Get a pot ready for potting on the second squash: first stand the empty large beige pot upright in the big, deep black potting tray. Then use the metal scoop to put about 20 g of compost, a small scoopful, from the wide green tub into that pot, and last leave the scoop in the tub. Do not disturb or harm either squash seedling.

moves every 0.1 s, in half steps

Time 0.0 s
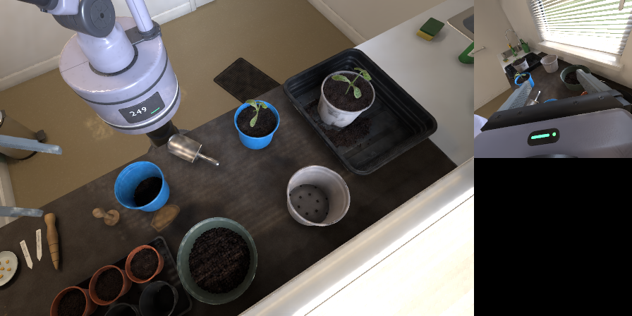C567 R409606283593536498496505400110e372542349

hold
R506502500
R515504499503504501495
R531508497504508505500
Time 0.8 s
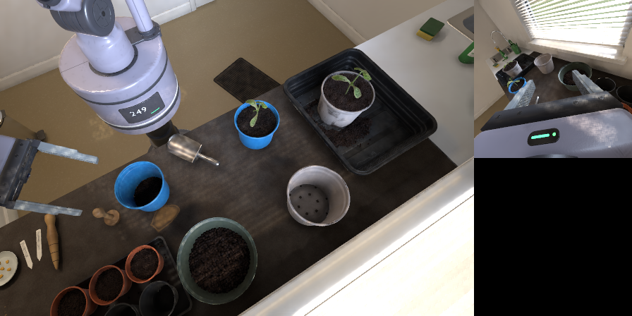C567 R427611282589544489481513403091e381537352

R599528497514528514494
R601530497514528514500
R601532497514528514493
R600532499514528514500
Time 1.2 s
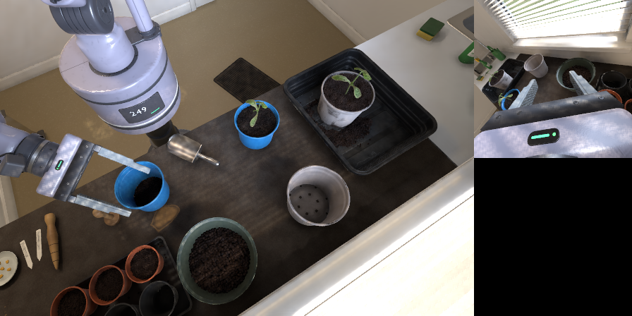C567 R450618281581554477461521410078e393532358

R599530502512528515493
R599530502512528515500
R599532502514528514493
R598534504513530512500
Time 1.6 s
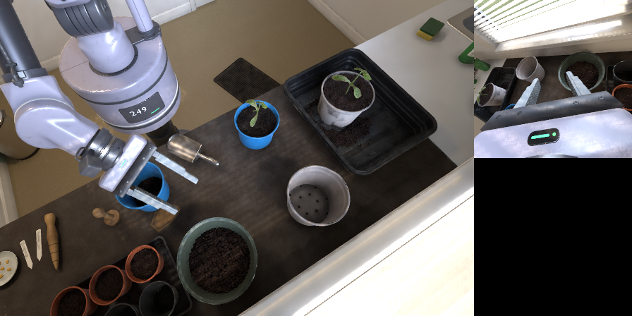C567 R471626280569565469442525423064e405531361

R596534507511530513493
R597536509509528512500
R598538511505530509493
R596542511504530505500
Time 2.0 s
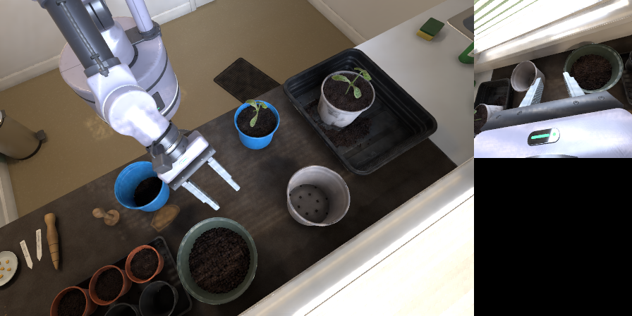C567 R489633282558572461427525437050e418534361

R593542515503530503500
R592546517501530502500
R592550519497528499500
R588552519496528495500
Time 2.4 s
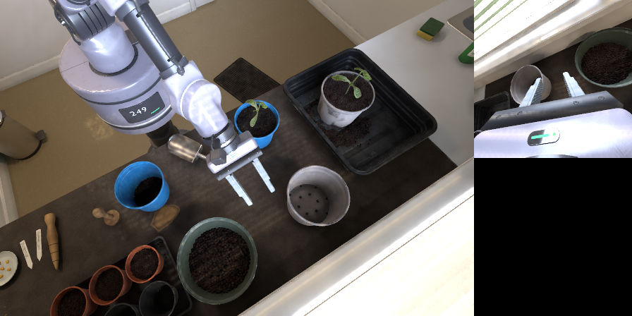C567 R511646286546574450413525457050e434542361

R584552520493526492500
R575546519492522490500
R561538520494518489500
R542528516495512491500
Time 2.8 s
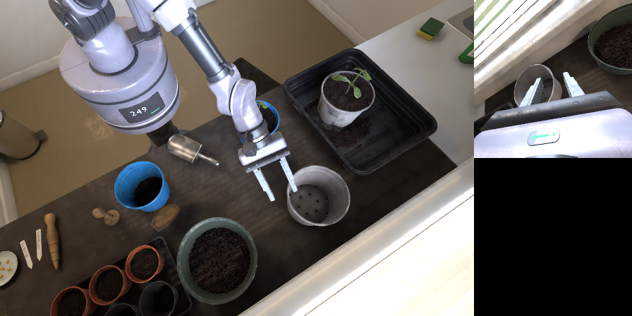C567 R525656290541569440409529470050e449552363

R528520511495508493500
R517512505
R507504502
hold
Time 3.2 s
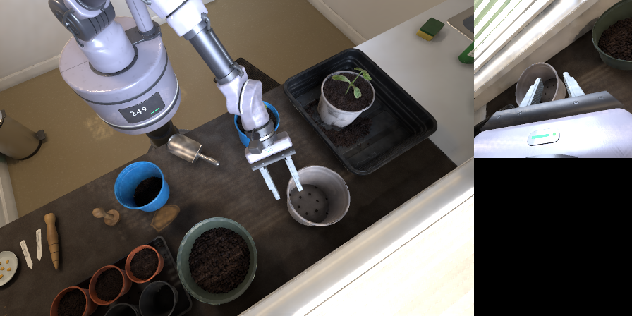C567 R528658291541567438409530472050e453556364

hold
hold
R503506497
R504512494500500500496
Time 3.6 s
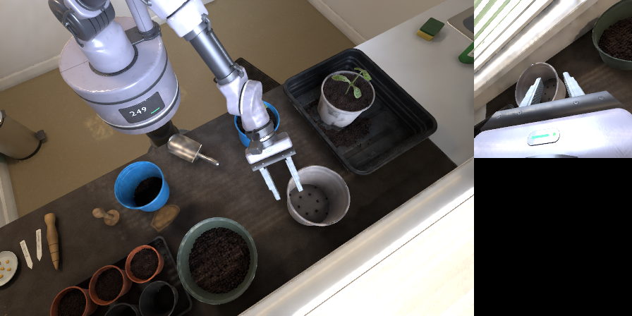C567 R528659290541567438409530472050e453556363

R508522488
R511530483500500500493
R514538480
R515540477
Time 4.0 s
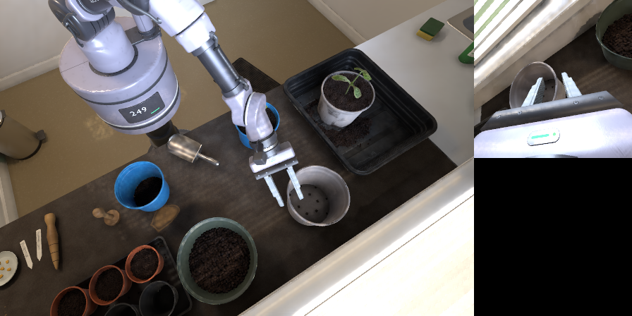C567 R531666287541567438409530472043e456562360

R516538479
R513534483
R510524486
R507514491
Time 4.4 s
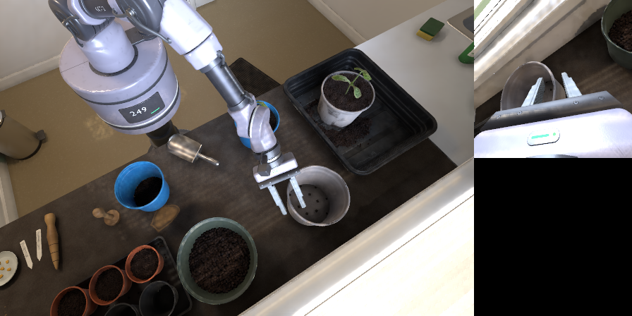C567 R533672283541567438409530472043e458570357

R503508497
hold
hold
R500500500498500501460
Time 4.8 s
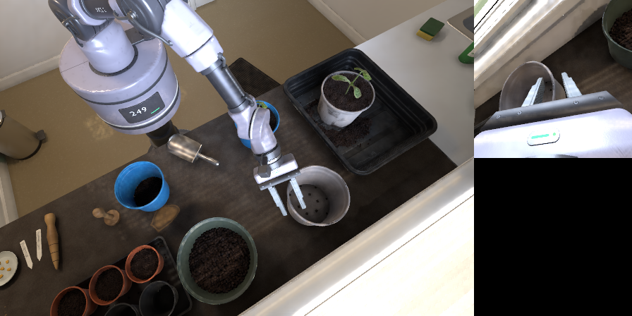C567 R533673283541567438409530472043e459571357

R500500500498500501460
R500500500500500500460
R500498500500500500469
hold
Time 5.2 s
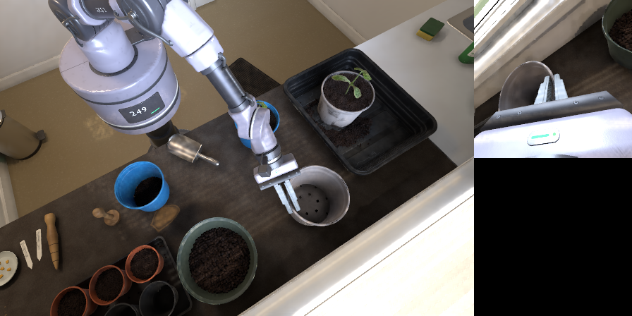C567 R533673283541567438409530472010e459571357

hold
hold
R500500500
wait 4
R500490500
R503480501
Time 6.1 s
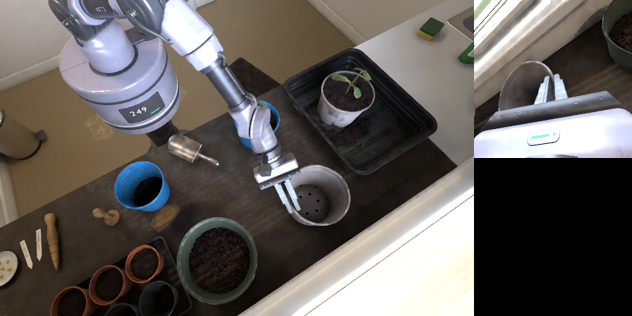C567 R533672283541567438409529472010e459571357

R507466506
R515452512499498498500
R525440521
R535432532499498496500
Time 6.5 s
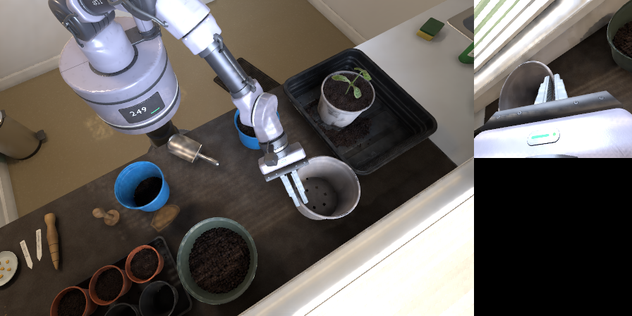C567 R537662285542566438409530471010e457565360

R550434543499496496500
R562440552499494496500
R569454560499492498500
R575466564499490498500
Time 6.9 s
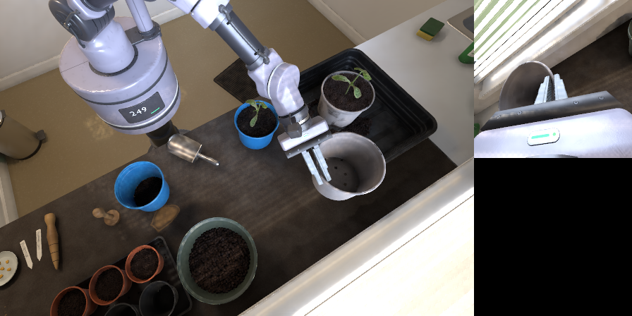C567 R551649298546564439411531466010e459561368

R578478567500490500500
R581486568500490500500
R583496569500488500500
R581504568501488502500
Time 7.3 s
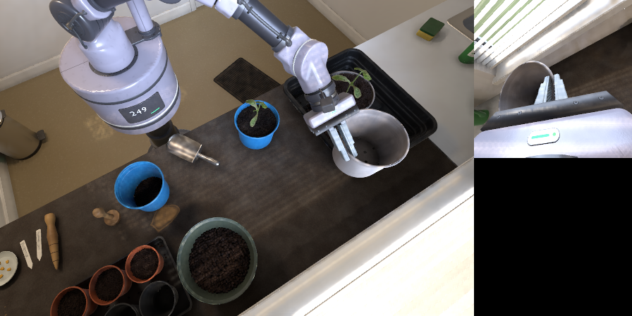C567 R569646313550565443414530459010e466567375

R570514562503488501500
R558526553502488499500
R541540540502492499500
R527548528500494500500
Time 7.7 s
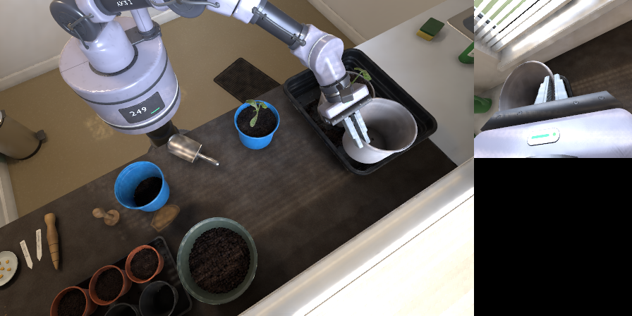C567 R580652323552567447416530454010e472578379

R514550514
R502544506
R497532503
R498520501
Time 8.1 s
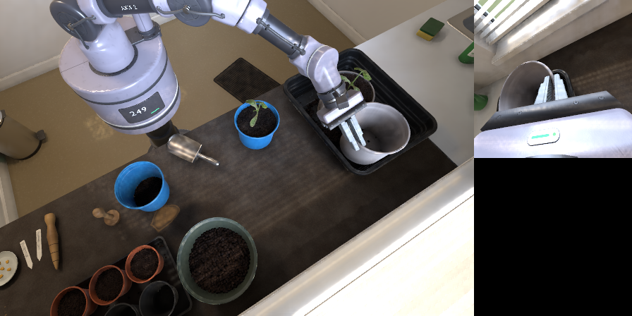C567 R581661325554566448417530453010e474584380

R499512498500500500500
hold
hold
hold
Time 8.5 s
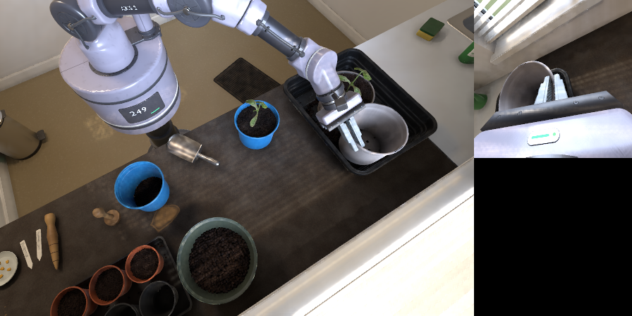C567 R581662325554567449417530452010e474584379

R501504497500502500500
R501510497503500501500
R502518499503500503500
R503524501503500503500
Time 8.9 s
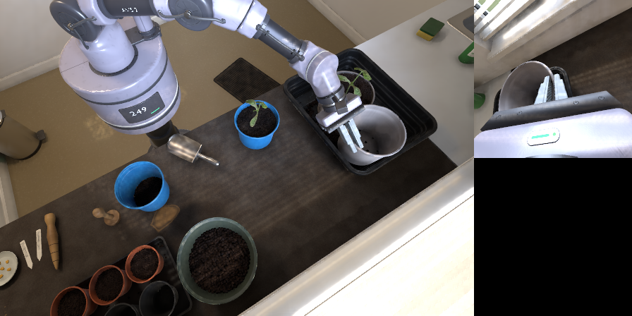C567 R581665325553569450417530453010e475586379

R503526501505500502500
R500526500505500502500
R500520500504500500500
R500514500503502501532
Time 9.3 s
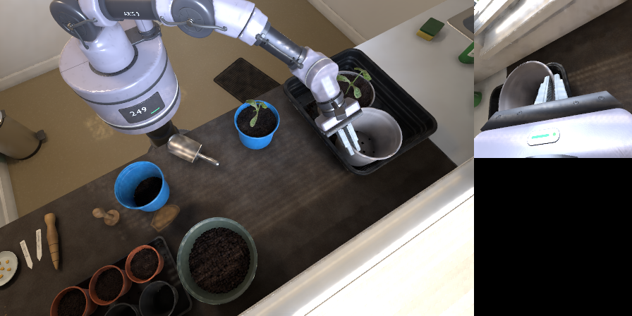C567 R581670326552572453417530454010e475590378

hold
hold
hold
hold
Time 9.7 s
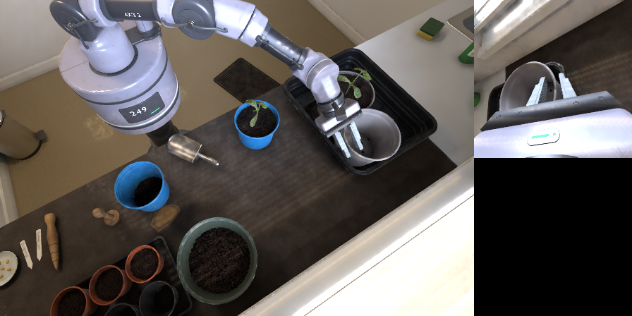C567 R581671325551572453416530454041e475591378

hold
hold
hold
hold
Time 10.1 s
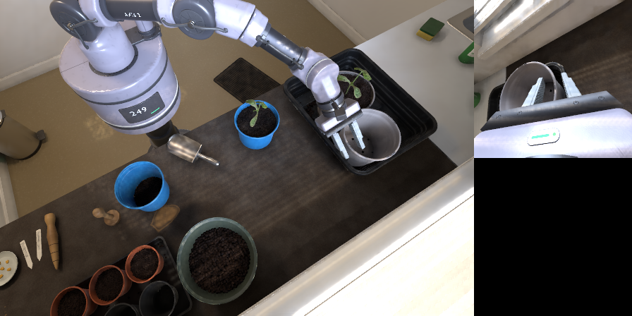C567 R581671325551572453416530454042e476591378

R499492503
R495482504
R490466508
R487452511500498500500
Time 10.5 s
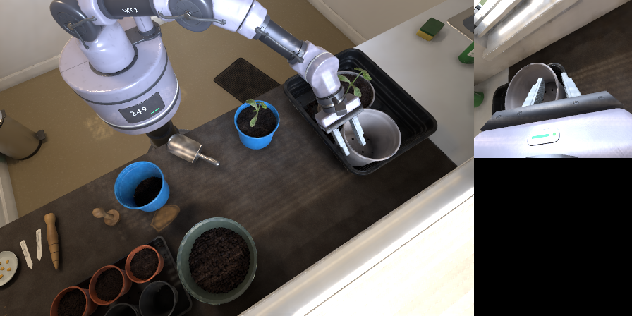C567 R580666326552572453416530454042e475586379

R481448511498494501500
R477452506497488503500
R474464499495480504500
R474478493494472502500
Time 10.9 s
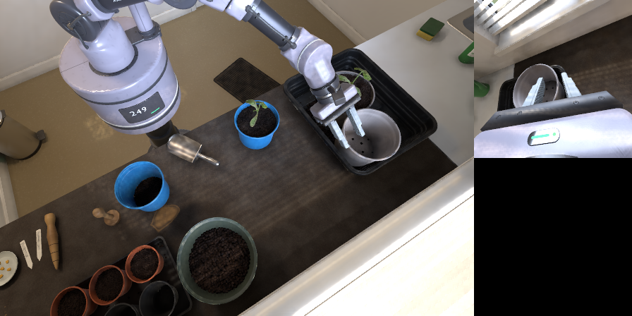C567 R576656328555571456421528446042e470573379

R471490491492468501500
R468498488490464502500
R464502490490462502500
R460504491489462500500
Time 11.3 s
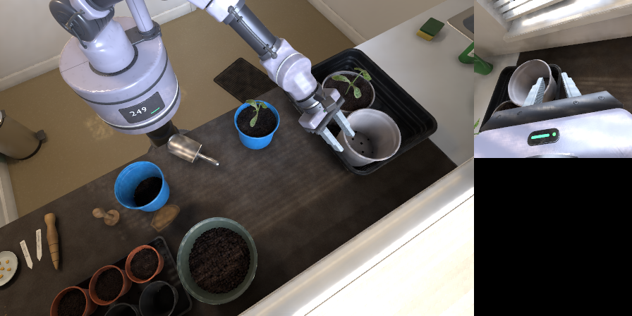C567 R569655326565568466437523425042e464564373

R457504494489464500500
R456504497489464498500
R456508497487464499500
R456508495487464499500
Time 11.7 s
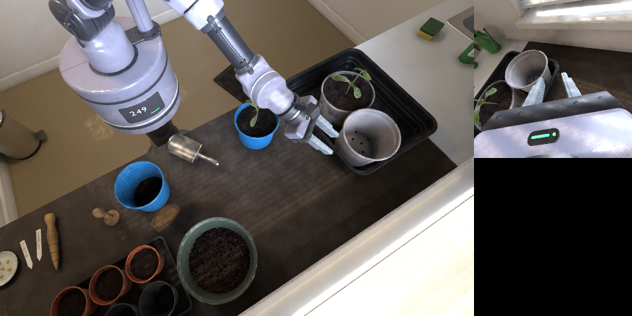C567 R560655325573565478460515410042e458559368

R456508495487464499500
R456506497487462499500
R458508496487462499500
R458510496487464499500
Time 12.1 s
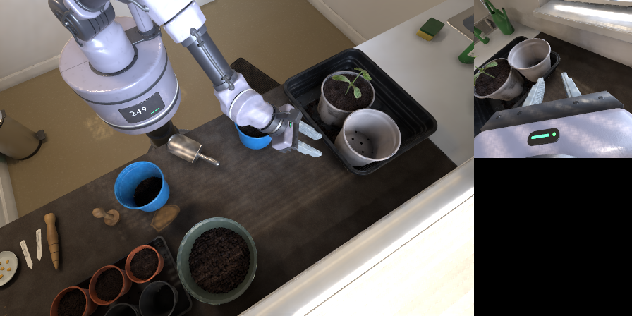C567 R550657324578563494489503401042e452557361

R459510498489464498500
R459508498489462500500
R459512498488462502500
R459514498488462502500
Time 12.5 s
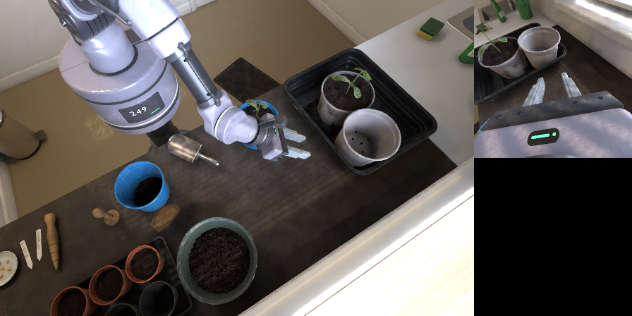C567 R542658324578563507513495401042e448558355

R459512498488462502500
R457512499488462502500
R457514499489462504500
R457514499489464506500
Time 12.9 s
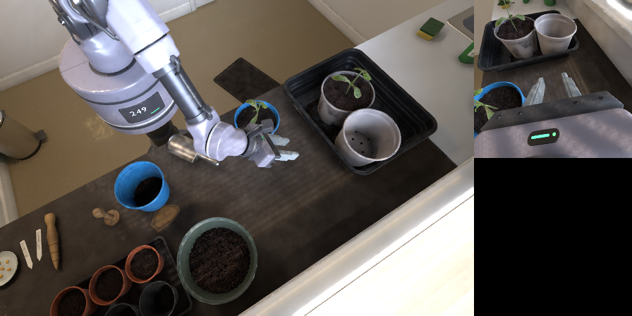C567 R532661324571566524543486411042e445560349

R457516499489464506500
R455516500489462506500
R456516501489462506500
R458516501489462506500
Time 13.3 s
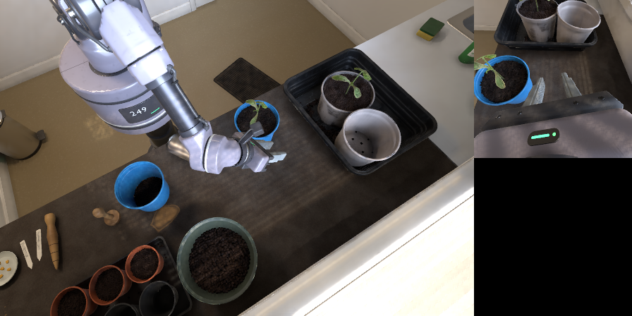C567 R523664325562571535563482425042e442562345

R458516501489462506500
R456516501489464506500
R456516503490464508500
R457516505490462508500
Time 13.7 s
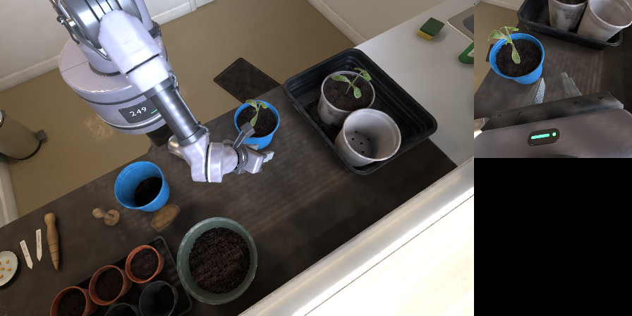C567 R512668326546577545584480449042e442565343

R458516507489462506500
R460514506489462506500
R460514508489462506500
R460516508489462506500
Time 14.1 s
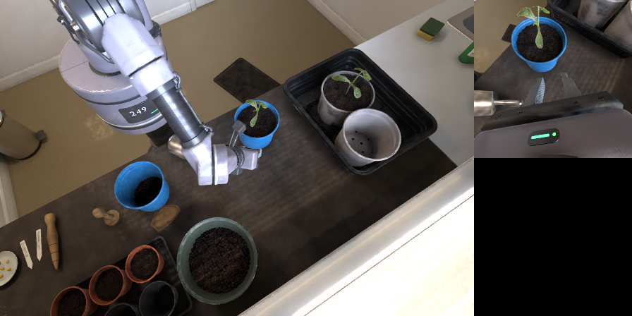C567 R503671327530582549595480476042e443566343

R459516509490462508500
R459514509492462507500
R459514509492462507500
R460514506489462506500
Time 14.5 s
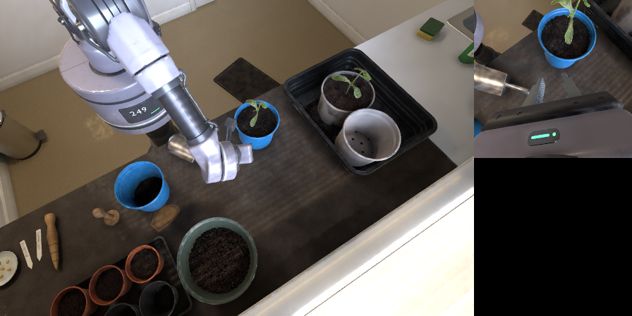C567 R494674330512586549599484504042e444567343

R466512506491468505500
R472510504494474507500
R481508501496480506500
R489504500497488503500
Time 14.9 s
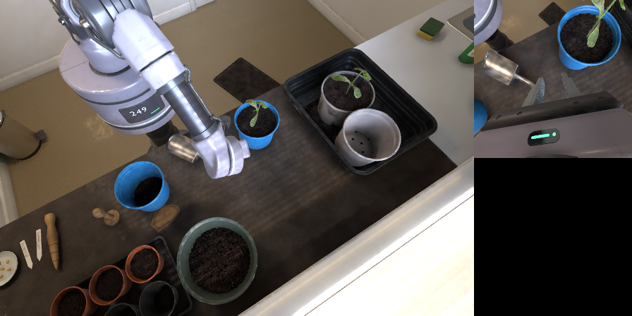C567 R489676330501588547597487522042e446567345

R494502502498494501500
hold
hold
hold
R496502501498498501500
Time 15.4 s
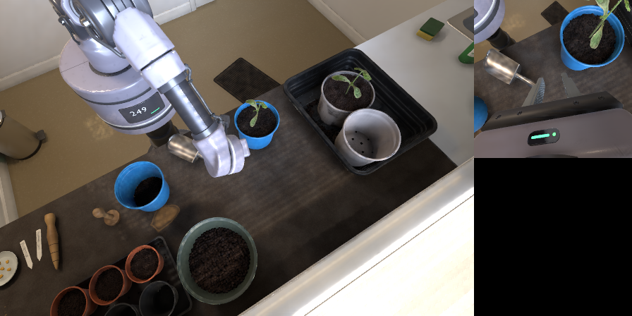C567 R488676331500589546596488524042e446566345

R490504502499492503500
R484506502497486503500
R477508502493480505500
R468508505491472505500
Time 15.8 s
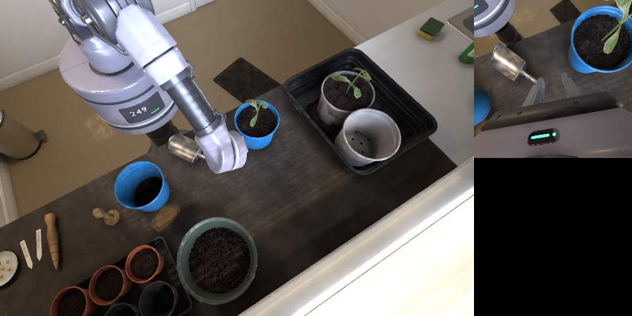C567 R484677331492590542593491536042e446566346

R462510506492466507500
R460512502492466507500
R460514502492464507500
R461512504491464510500
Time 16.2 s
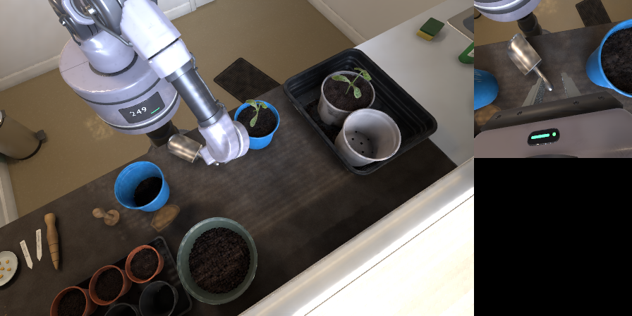C567 R476680332480592535582497556042e448564349

R463510503491464510500
R467508502492464507500
R468508501494464507500
R471508502494468507500
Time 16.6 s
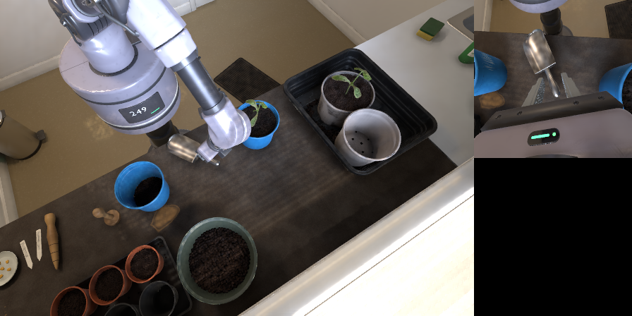C567 R469682333467592522564504576042e450562353

R477506502494474507500
R485502501498482505500
R493502498499490503500
hold
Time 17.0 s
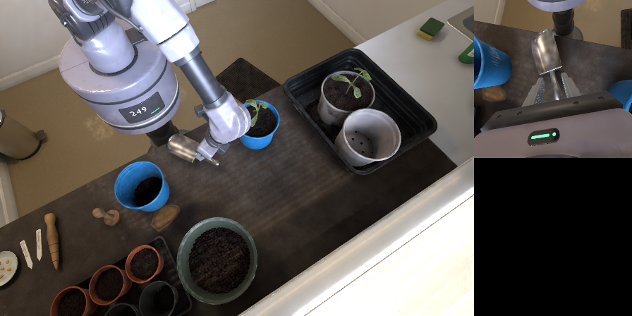C567 R465683333462591515552508585042e451561356

R498500501
hold
hold
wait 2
R498506501500498500497
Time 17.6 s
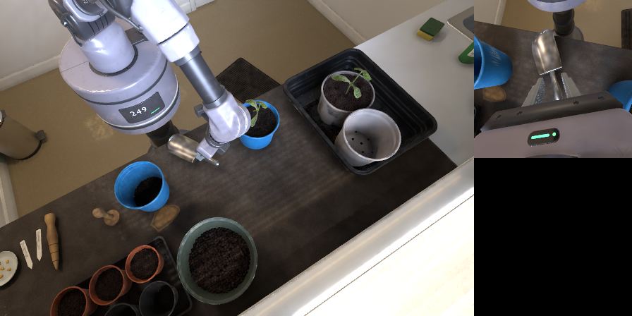C567 R465683333461591515552508585042e451560356

R496516500500496500492
R494528500500496500500
R491538499500494500487
R489544500500492500500
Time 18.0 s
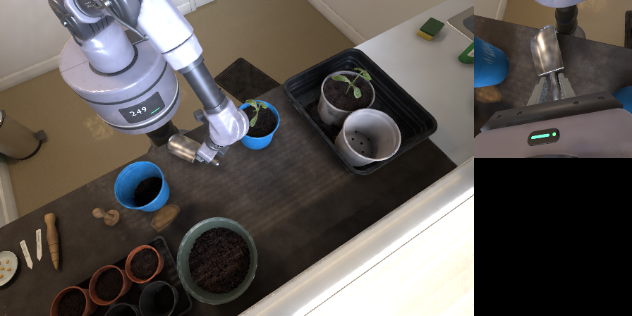C567 R463690333461591513549508587029e452564354

R491542499500492500500
R494532500
R496520500497498499500
R498508501497498499500
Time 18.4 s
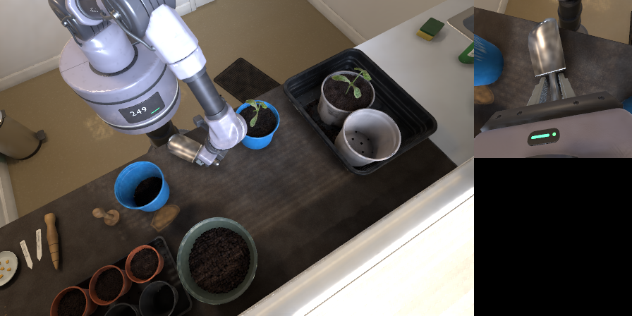C567 R462696333460591512546509588029e454568353

hold
hold
R499500498500500500471
hold
R500500500
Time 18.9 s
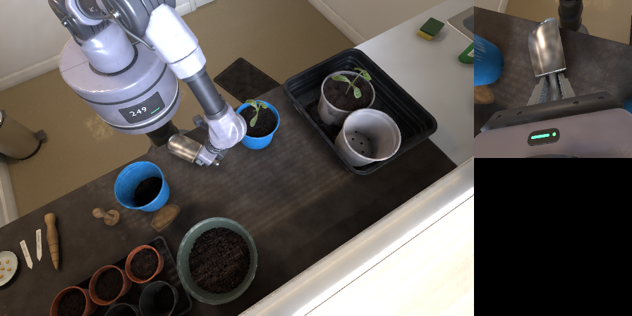C567 R462696333460591511546509588029e454568353

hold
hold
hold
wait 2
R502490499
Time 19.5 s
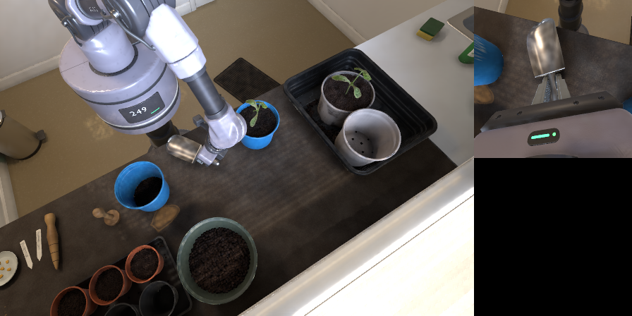C567 R462696333460591511546509588017e454568353

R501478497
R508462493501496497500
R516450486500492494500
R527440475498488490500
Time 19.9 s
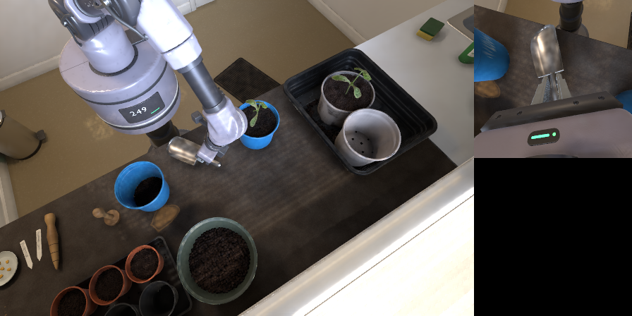C567 R464688331462592510543508590019e452562355

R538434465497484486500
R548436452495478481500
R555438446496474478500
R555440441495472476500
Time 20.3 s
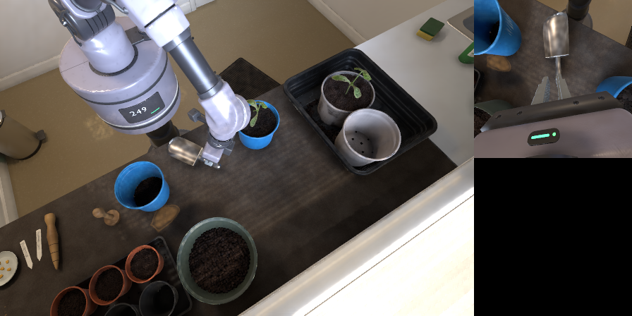C567 R474674321474597502529505595018e446554357

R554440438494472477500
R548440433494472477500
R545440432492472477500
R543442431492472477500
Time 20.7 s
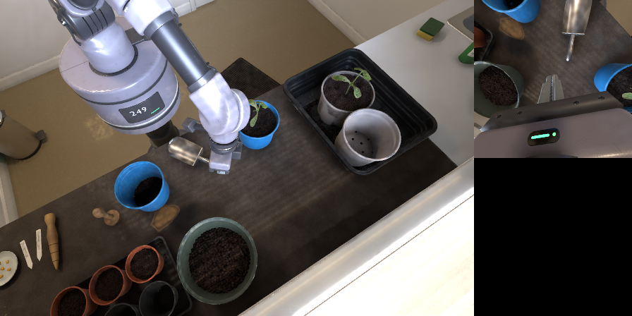C567 R484661307492599494509507599000e441550357

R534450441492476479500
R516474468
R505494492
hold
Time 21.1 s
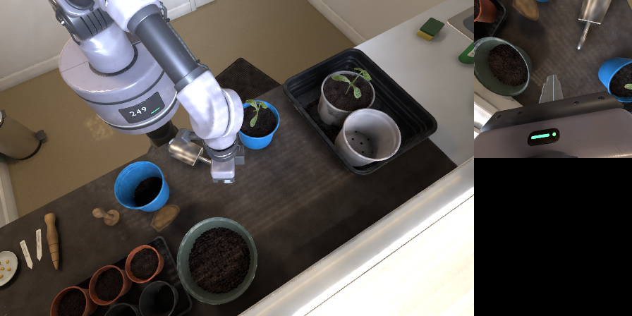C567 R489654299501600491499509600000e439549356

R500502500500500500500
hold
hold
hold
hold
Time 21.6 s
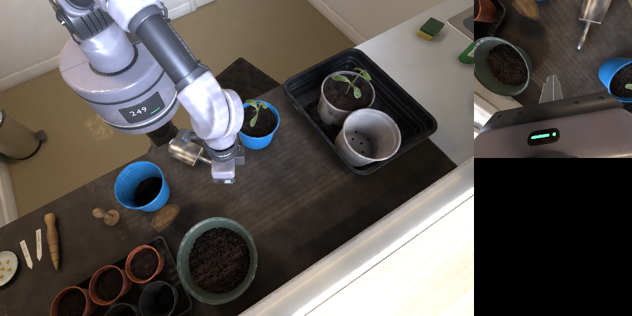C567 R489654299501600491499510600000e439549356

hold
hold
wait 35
R496506506501502502514
R490512512502506506510
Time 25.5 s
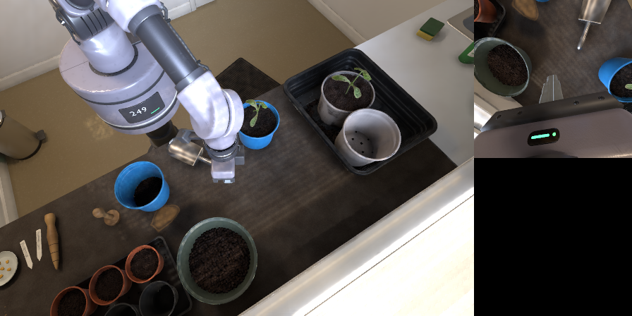C567 R488655300501600491500509600000e439549356

R483524523503512509500
R474534533503516514518
R465544545505522519500
R460552553506526521523
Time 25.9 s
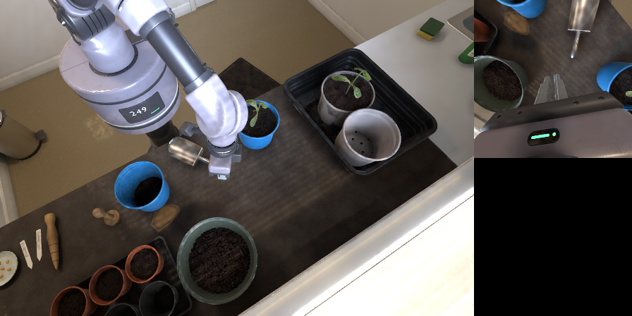C567 R483662307490599494511507599010e442550356

R457554556506528523500
R453554558507528525532
R454554560507528525500
R457552556505526524500
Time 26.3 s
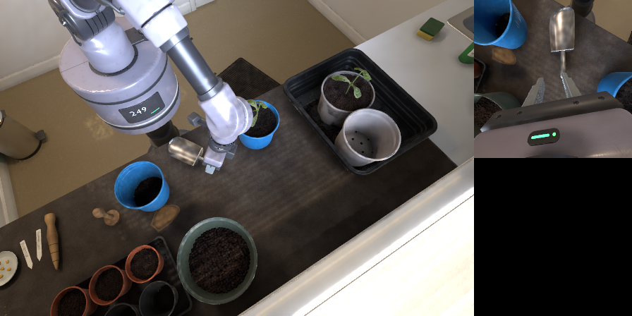C567 R473674319472596503531506595042e447556356

R463544550503522520500
R470534541504518516500
R478524527504514511500
R485516518503508508500
